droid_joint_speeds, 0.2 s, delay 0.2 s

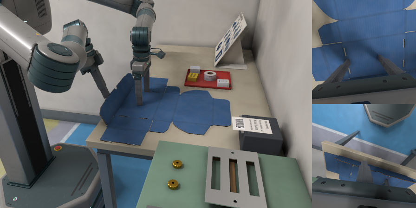R joints 68 26 -99 139 -135 101 -78, 422 -78 845, 34 0 -94, -15 99 -6, 0. L joints 71 20 -94 100 -109 83 -98, 543 32 795, 0 0 -100, 0 -100 0, 112. Torso joints 724. Base. Camera 806 -909 1313, -19 85 -50, 98 21 -1

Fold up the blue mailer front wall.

[0.08, 0.09, 0.05, -0.23, 0.07, -0.22, -0.24, 1.00, 0.00, 0.00, 0.00, 0.00, 0.00, 0.00, 0.00, 0.13, 0.000, 0.000, 0.000, 0.00]
